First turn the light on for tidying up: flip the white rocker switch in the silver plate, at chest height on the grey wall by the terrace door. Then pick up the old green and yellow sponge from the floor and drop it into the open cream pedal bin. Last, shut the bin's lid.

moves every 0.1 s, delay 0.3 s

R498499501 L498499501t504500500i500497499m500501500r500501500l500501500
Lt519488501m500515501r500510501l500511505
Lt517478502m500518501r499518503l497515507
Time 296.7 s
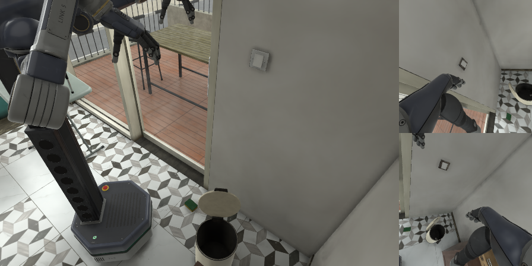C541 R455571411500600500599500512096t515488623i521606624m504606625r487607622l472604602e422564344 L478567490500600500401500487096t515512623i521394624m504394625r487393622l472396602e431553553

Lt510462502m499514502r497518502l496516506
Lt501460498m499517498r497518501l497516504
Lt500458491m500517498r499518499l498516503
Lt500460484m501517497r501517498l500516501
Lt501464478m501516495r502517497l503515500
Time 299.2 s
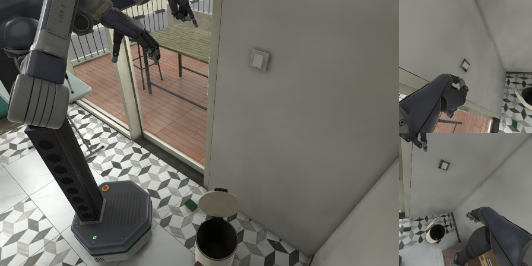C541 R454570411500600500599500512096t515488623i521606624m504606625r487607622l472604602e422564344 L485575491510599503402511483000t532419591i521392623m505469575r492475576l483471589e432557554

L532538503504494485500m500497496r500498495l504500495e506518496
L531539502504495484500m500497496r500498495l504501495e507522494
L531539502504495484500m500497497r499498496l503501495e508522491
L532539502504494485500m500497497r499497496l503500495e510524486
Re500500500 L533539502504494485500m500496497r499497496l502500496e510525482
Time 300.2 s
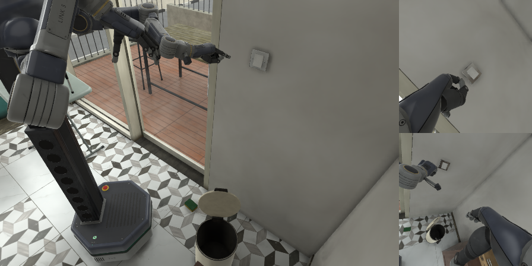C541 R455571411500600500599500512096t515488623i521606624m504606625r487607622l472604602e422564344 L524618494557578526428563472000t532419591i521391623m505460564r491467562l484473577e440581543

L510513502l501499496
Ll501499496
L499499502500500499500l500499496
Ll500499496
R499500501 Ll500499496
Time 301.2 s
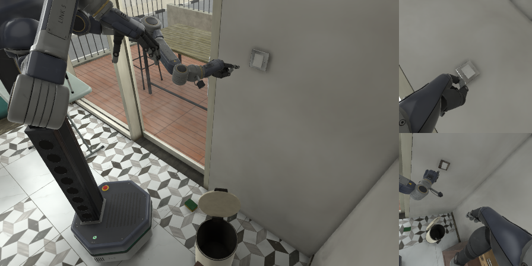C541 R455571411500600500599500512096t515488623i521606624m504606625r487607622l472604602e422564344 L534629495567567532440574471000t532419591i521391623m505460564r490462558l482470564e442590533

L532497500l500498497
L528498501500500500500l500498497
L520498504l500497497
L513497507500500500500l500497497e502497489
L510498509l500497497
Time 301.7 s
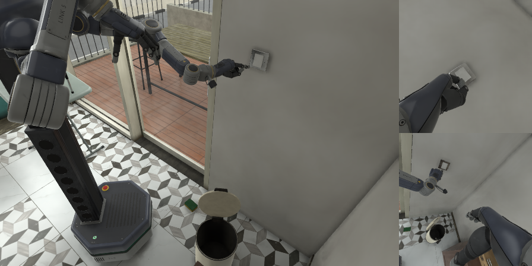C541 R455571411500600500599500512096t515488623i521606624m504606625r487607622l472604602e422564344 L549628495566567533440574471000t532419591i521391623m505460564r490462558l480467559e444591524

L509498511l499497497
L508499510
L505499507
L501499505
L500499505i500496499
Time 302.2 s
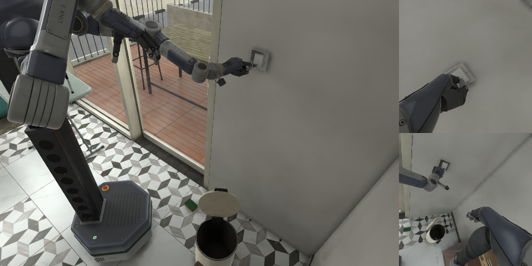C541 R454571411500600500599500512096t515488623i521606624m504606625r487607622l472604602e422564344 L556628499566567533440574471000t532419591i521392624m505460564r491462558l479462554e445590520

Li500494498
Lt499503503i500497498m500501502r500501503l501501502
L495499499t492541529i500526500m500491540r499495539l501502529
L488500489t488580533i500517502m499453561r495450563l498483551
L480501479t488572526i500505501m499445551r495436554l492442547
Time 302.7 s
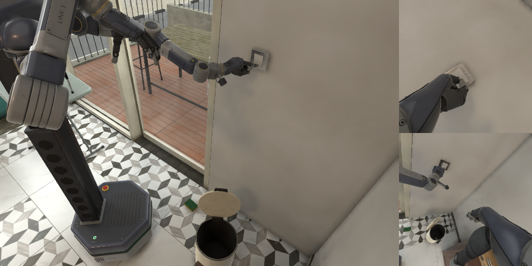C541 R454571411500600500599500512096t515488623i521606624m504606625r487607622l472604602e422564344 L556628499567567533440574471000t531419592i521393624m505460565r491463559l479462555e445590520

L474503475499499501500t489551507i500489501r498449523l493436522
L472509480498498503500t494522499m500476502r502480501l498461500e499501498
L471516486496498505500t497511498i500496500m500488500r501491499l500487496
L471524497495497507500l500493497
L470532506494496509500t499502499l499493497
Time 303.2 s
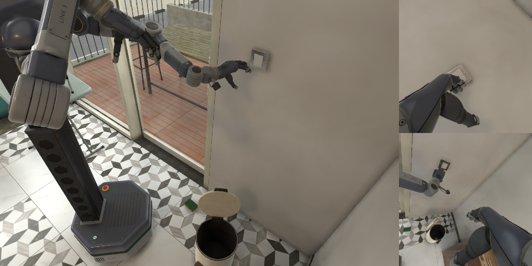C541 R455571411500600500599500512096t515488623i521606624m504606625r487607622l472604602e422564344 L546630489565569533439572469084t516502626i521401626m504407625r487406622l473406607e445591520

R499499503 L470537511493495510500
L470538512492495511500e494514512
L470538511492495511500e493513512
L470538511493495511500e492516511
L470538512493495511500e490518512
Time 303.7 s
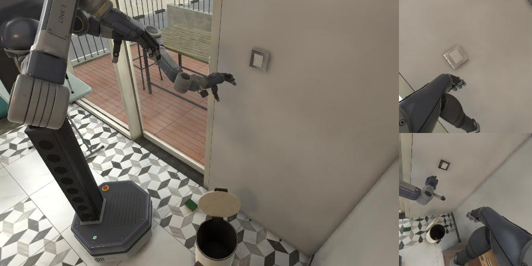C541 R455571412500600500599500512096t515488623i521606624m504606625r487607622l472604602e422564344 L529649491550582528431557456092t515507624i521400626m504399625r487399621l472400605e442598527

L471538512492495511500e489517513
L471538512492495510500e489517511
L470539513492495510500e488517511
L470539512492495511500
L471538512493495511500
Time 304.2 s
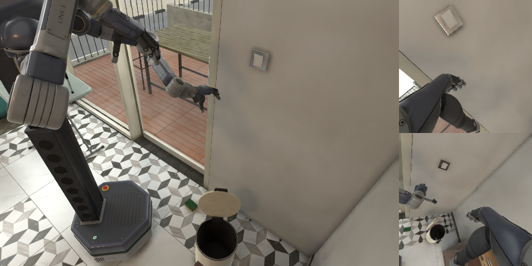C541 R454571411500600500599500512096t515488623i521606624m504606625r487607622l472604602e422564344 L512671496529594518426534442092t515507624i521400626m504399625r487399621l472400605e436608534

L470538512493495511500
L471538512493495511500e485515509
L473535511493495509500e488512507
L478529509494496507500
L485519506496498505500
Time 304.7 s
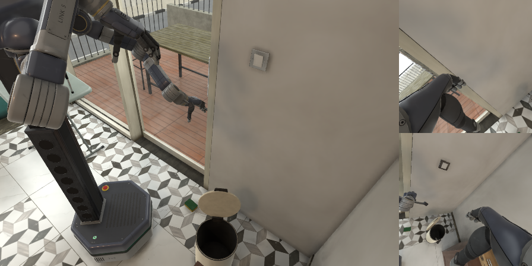C541 R454571411500600500599500512096t515488623i521606624m504606625r487607622l472604602e422564344 L495694502508600506428510431092t515507624i521400626m504399625r487399621l472400605e427617540

L493507503
L498500501500500501500
hold
hold
R498500501 L499500501
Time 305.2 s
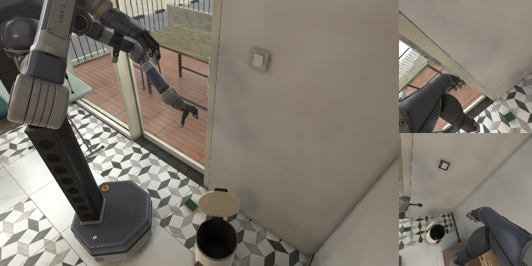C541 R454571411500600500599500512096t515488623i521606624m504606625r487607622l472604602e422564344 L488703504499600500430499428092t515507624i521400626m504399625r487399621l472400605e423621542

R498503501e501504501 L499503501e501503499
R498506501e501508501 L499506501e501507499
R499509501e501511501 L499509500e501510499
R499512501e501513500 L499512500e501513499
R499516501e500517500 L499516500e501517499
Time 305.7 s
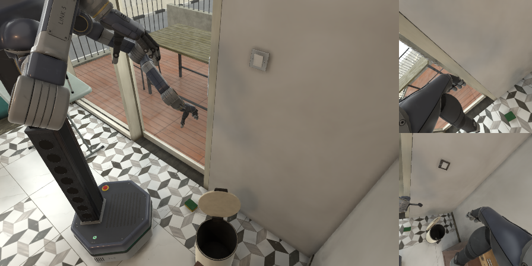C541 R454572411500600500599500512096t515488623i521606624m504606625r487607622l472604602e422566344 L488704505499600500430499428092t515507624i521400626m504399625r487399621l472400605e423622542

R498519501e500520500 L499519501e501520499
R498521500e501522500 L499521501e500521499
R498524500e500524500 L499524501e500522497
R499524501e500524500 L499524500e500522497
R499522501e501522500 L499522500e500521498
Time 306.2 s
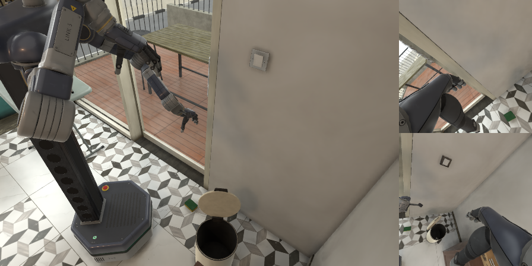C541 R454582411500600500599500512096t515488623i521606624m504606625r487607622l472604602e422576344 L488714505499600500430500428092t515507624i521400626m504399625r487399621l472400605e423632542

R498520501e501520500 L499519500e500520499
R498519501e501520500 L499519501e501519499
R498517501e501519501 L499518501e501519500
R498518501e501519501 L499518501e501520500
R499519501e500520500 L499519501e500521499
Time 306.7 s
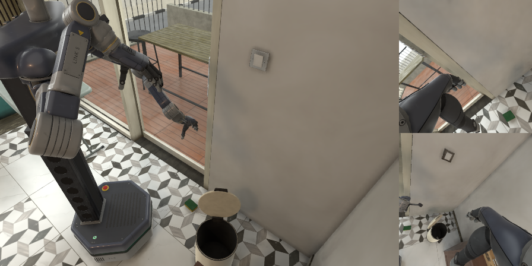C541 R455595411500600500599500512096t515488623i521606624m504606625r487607622l472604602e422588344 L488727504499600500430499428092t515507624i521400626m504399625r487399621l472400605e423644541

R499519501e500520500 L499519500e500520499
R498519500e501520500 L499520500e501520499
R498521500e501522500 L499521500e501520499
R499520501e501521500 L499519501e500520499
R499518501e501519500 L499518501e500519499
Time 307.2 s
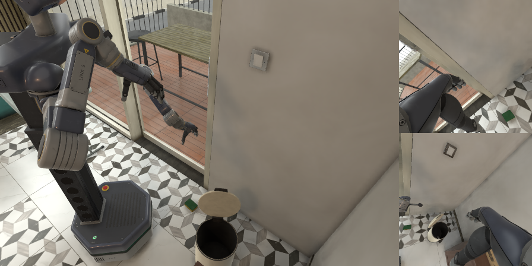C541 R454606411500600500599500512096t515488623i521606624m504606625r487607622l472604602e422599344 L488738504499600500430499428092t515507624i521400626m504399625r487399621l472400605e423655541

R498516501e501517501 L499517501e501518500
R498518501e500519500 L499519500e501519499
R499519501e500520500 L499519500e500520499
R499519500e501520500 L499519500e500520499
R499519501e501520500 L499518501e500519500
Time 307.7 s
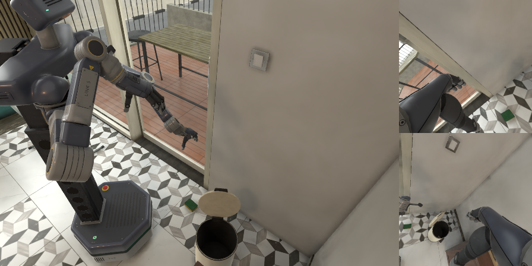C541 R454617411500600500599500512096t515488623i521606624m504606625r487607622l472604602e422610344 L488749505499600500430500428092t515507624i521400626m504399625r487399621l472400605e423666541

R498518501e501519500 L499518501e501519500
R498518501e501519500 L499518500e501519500
R499519501e500520500 L499519500e501520499
R499519501e501520500 L499519500e500520499
R499518500e501519500 L499518501e500519499
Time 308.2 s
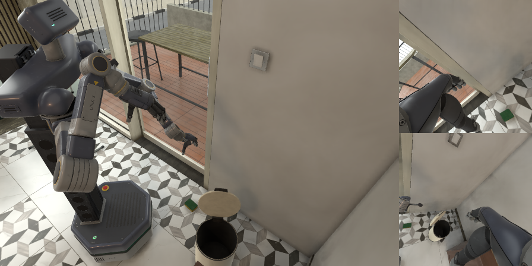C541 R454628411500600500599500512096t515488623i521606624m504606625r487607622l472604602e422621344 L488760504499600500430499428092t515507624i521400626m504399625r487399621l472400605e423677541

R498517500e500519500 L499517501e501518499
R498519501e500519500 L499519501e501519499
R499519501e501520500 L500519500e501520499
R499519501e501520501 L500519500e501520499
R499520501e501521500 L499520500e500521499
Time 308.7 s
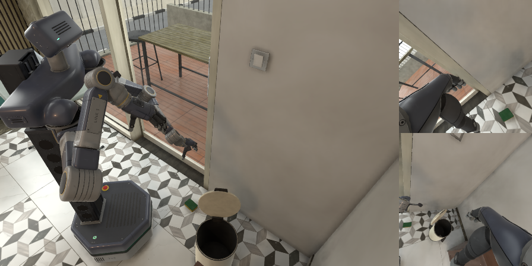C541 R454639411500600500599500512096t515488623i521606624m504606625r487607622l472604602e422632344 L488771505499600500430500428092t515507624i521400626m504399625r487399621l472400605e423688541

R498519500e500520500 L499519500e500520499
R498518500e500520500 L499519501e500519499
R499517501e501518500 L499517501e501518500
R499518501e501519501 L499518500e501519500
R499520501e500521500 L500520500e500521499
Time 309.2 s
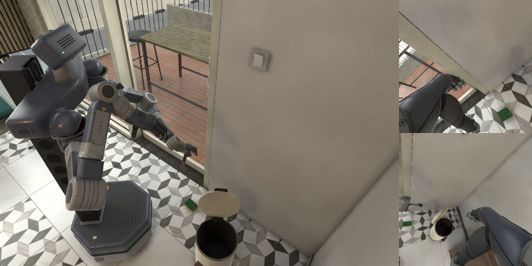C541 R454650411500600500599500512096t515488623i521606624m504606625r487607622l472604602e422643344 L488782504499600500430500428092t515507624i521400626m504399625r487399621l472400605e423699541

R499520501e500521500 L500520501e500521499
R499518500e501520500 L499518501e500519500
R498515500e501517501 L499515500e501517501
R498512501e501514501 L499512500e501516502
R499508501e501510501 L499508501e501512501
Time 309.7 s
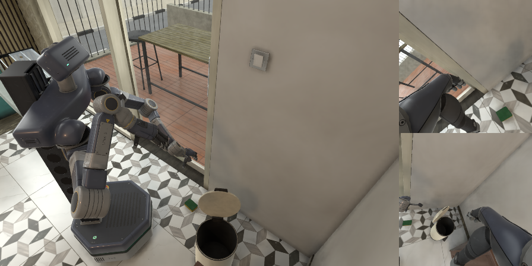C541 R455661411500600500599500512096t515488623i521606624m504606625r487607622l472604602e422654344 L488793505499600500430499428092t515507624i521400626m504399625r487399621l472400605e423710541

R499505501 L500504501e501506500
L500502500
hold
hold
hold
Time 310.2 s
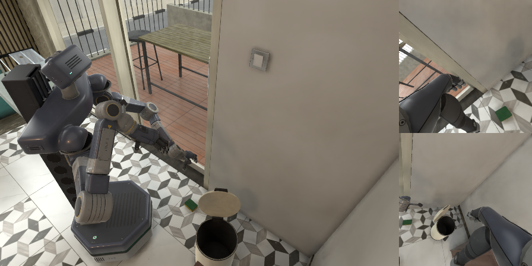C541 R454665411500600500599500512096t515488623i521606624m504606625r487607622l472604602e422658344 L488797505499600500430500428092t515507624i521400626m504399625r487399621l472400605e424715542

R499501501
R499503501 L499503500
R499506500e500507500 L499507500e500507499
R499509500e500511500 L499510500e500512500
R499512500e500514500 L499512501e500514501
R499515501e501516500 L500515501e501516500
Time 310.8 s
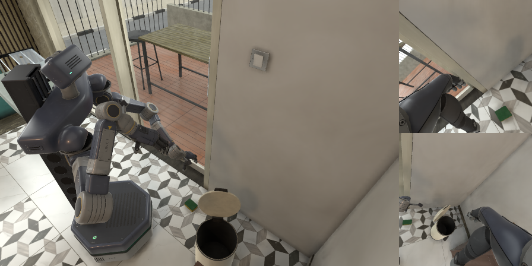C541 R454667411500600500599500512096t515488623i521606624m504606625r487607622l472604602e422660344 L488798504499600500430500428092t515507624i521400626m504399625r487399621l472400605e424716541

R499519501e501520500 L500519500e501519499
R499522501e500522500 L499521500e500521498
R499524501e500524499 L499524500e499522497
R498522500e500523500 L500523501e500521498
R498521500e500521500 L500520501e500521499
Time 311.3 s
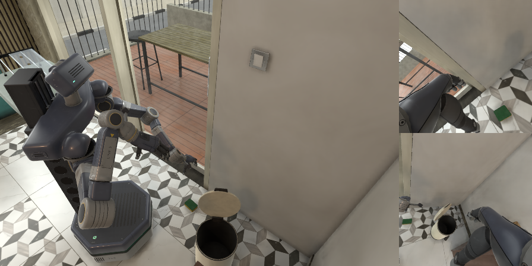C541 R455676412500600500599500512096t515488623i521606624m504606625r487607622l472604602e422670344 L488808504499600500430500428092t515507624i521400626m504399625r487399621l472400605e424726541

R499519501e500520500 L499519500e500520500
R499520501e501521500 L499520500e500520499
R499519500e501520500 L499519500e500519499
R499517500e500518500 L499517500e501518500
R499518501e500519500 L499518500e501519500
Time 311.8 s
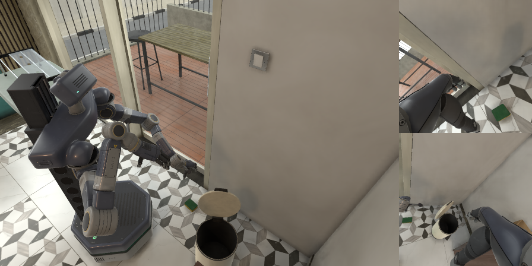C541 R454689412500600500599500512096t515488623i521606624m504606625r487607622l472604602e422682344 L488821505499600500430500428092t515507624i521400626m504399625r487399621l472400605e423738541

R499520501e501521500 L500520501e500521499
R499519501e501520500 L500520501e500520499
R499518500e500519500 L499518500e500519499
R499518500e500519500 L499518500e500519499
R499518501e500519500 L499518500e501519499
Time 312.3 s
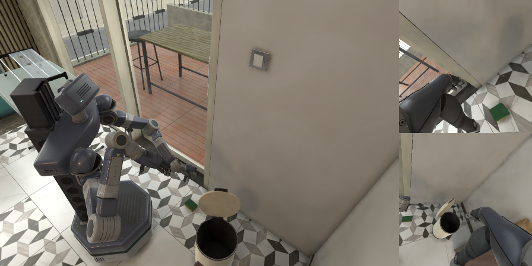C541 R454700412500600500599500512096t515488623i521606624m504606625r487607622l472604602e422693344 L488832505499600500430499428092t515507624i521400626m504399625r487399621l472400605e423749541

R499518501e501519501 L500518500e501519500
R499520500e501521500 L500520500e500520499
R499518500e500519500 L500518501e500519500
R499517501e500518500 L499517500e500519500
R499518501e501519501 L499518500e500519500
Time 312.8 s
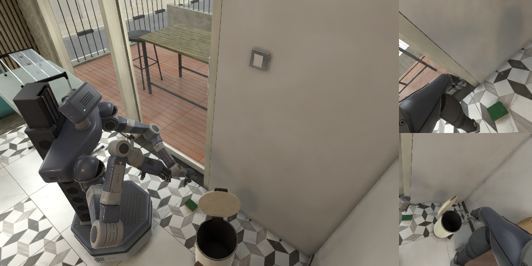C541 R454711411500600500599500512096t515488623i521606624m504606625r487607622l472604602e422704344 L488842504499600500430500428092t515507624i521400626m504399625r487399621l472400605e423759541

R499520501e501521500 L500520500e500520499
R499520500e500521500 L500520501e500520499
R499518500e500519500 L499519500e500519499
R499518500e500518500 L499518500e500519499
R499518501e500518500 L500518500e501519500
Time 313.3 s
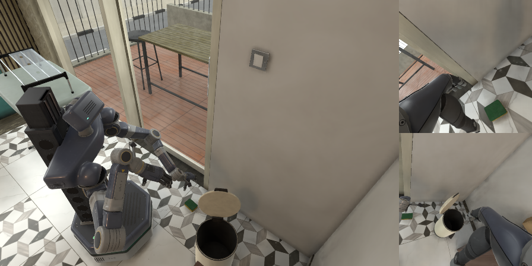C541 R454721411500600500599500512096t515488623i521606624m504606625r487607622l472604602e422714344 L488853505499600500430500428092t515507624i521400626m504399625r487399621l472400605e423770541

R499519501e501520501 L500519500e501520500
R499519500e501521500 L500520500e500521500
R499520500e500521500 L500520501e500521500
R499520500e500521500 L499519501e500520500
R499519501e501520500 L499518500e500519500
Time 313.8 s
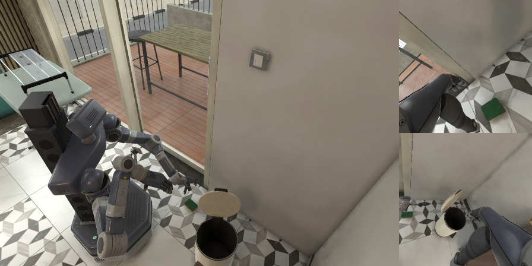C541 R454732411500600500599500512096t515488623i521606624m504606625r487607622l472604602e422725344 L488864504499600500430499428092t515507624i521400626m504399625r487399621l472400605e423781541

R499518501e501519501 L500518500e500519499
R499518501e500519500 L500519500e500519499
R499519500e500519500 L500519500e500519499
R499518500e500519500 L499518500e500519499
R499517500e501518500 L499517500e500518500
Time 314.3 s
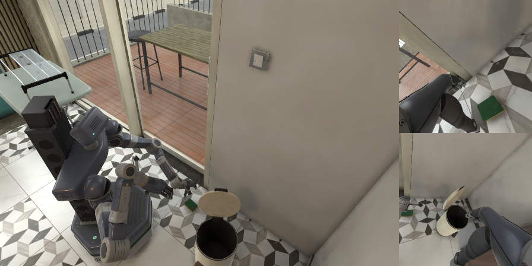C541 R454743412500600500599500512096t515488623i521606624m504606625r487607622l472604602e422736344 L488875505499600500430500428092t515507624i521400626m504399625r487399621l472400605e423792541

R499517501e501518500 L500517500e501518500
R499518501e500519500 L500518500e501519500
R499516500e500518501 L500517500e500520501
R500514500e501516501 L500514500e501519502
R500511501e501513501 L500511500e501514501
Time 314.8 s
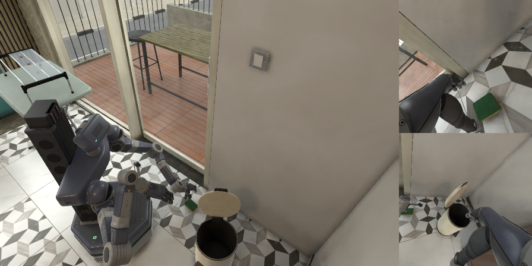C541 R454754412500600500599500512096t515488623i521606624m504606625r487607622l472604602e422747344 L488885504499600500430499428092t515507624i521400626m504399625r487399621l472400605e424803541

R499507501e501509500 L500507501e500509500
R499504500 L500504501e500505499
hold
hold
hold
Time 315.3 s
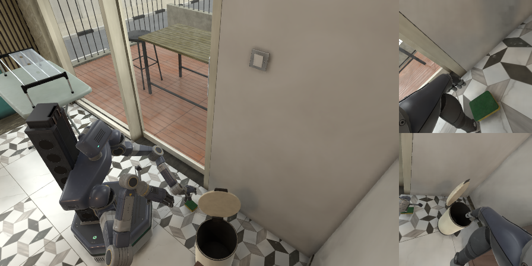C541 R454759412500600500599500512096t515488623i521606624m504606625r487607622l472604602e422753344 L488891505499600500430500428092t515507624i521400626m504399625r487399621l472400605e424809542

L501511500
L502523501500501499500
L502531502
L502534502500501499500
L502531501e501507481
L502526501e502505482
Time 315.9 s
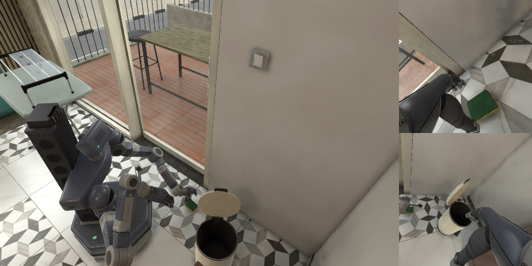C541 R454759411500600500599500512096t515488623i521606624m504606625r487607622l472604602e422753344 L489898505500600500430500429092t515507624i521400626m504399625r487399621l472400605e423812538

L501522500e500506483
L500521500e499506482
L500519500
L499516500
L500509500
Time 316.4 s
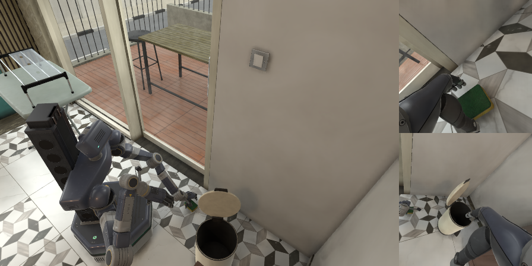C541 R454759411500600500599500512096t515488623i521606624m504606625r487607622l472604602e422753344 L490914505500600500429500430092t515507624i521400626m504399625r487399621l472400605e423816527

hold
hold
hold
hold
Lm500500501
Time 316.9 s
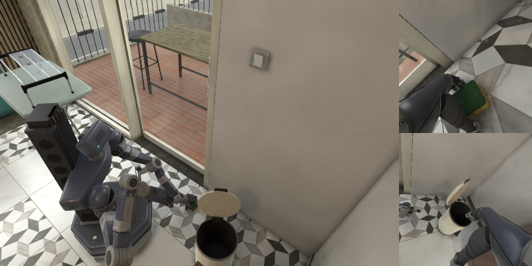C541 R454759411500600500599500512096t515488623i521606624m504606625r487607622l472604602e422753344 L490920505501600500429501430092t515507624i521400626m504399625r487399621l472400605e423818522

L500500500
L501500499
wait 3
Lt500490500i500508500m501508500r500509500l500507503
Lt500487501i500511500m501511500r500513500l500510504
Lt500488500i500510500m501511500r500512500
Lt500489500i500510500m500512500r500512500l500509502
